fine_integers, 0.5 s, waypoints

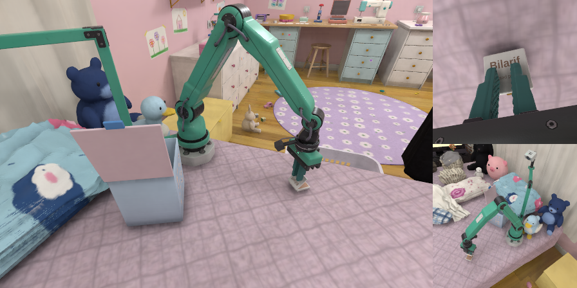R 335 263 57, 0 0 -100, -99 11 0, 15. Camera 719 -189 583, -75 30 -59, 39 92 -3
33461,26315,5664,20905,-23409,-3,1476

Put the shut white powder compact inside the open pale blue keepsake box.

33641,28306,2853,20909,-23422,-1,1477
